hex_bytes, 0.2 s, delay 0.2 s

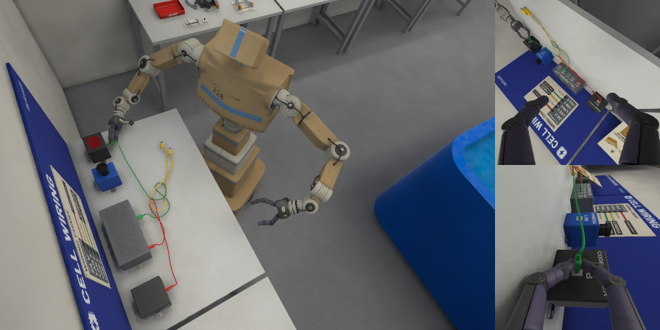R -511 1424 859, -4 7 -100, -7 -100 -6, 2, tips 0 -9 145, 0 10 146. L 225 1277 456, -89 45 -5, 39 71 -59, 92, tips 0 54 146, 0 -54 147. Base. Camera 2276, 12 87 47, 99 -14 0

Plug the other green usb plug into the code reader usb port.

800800800800800800FFF8008008008008008008027FF7FB80080080044F800800800800800800800800800
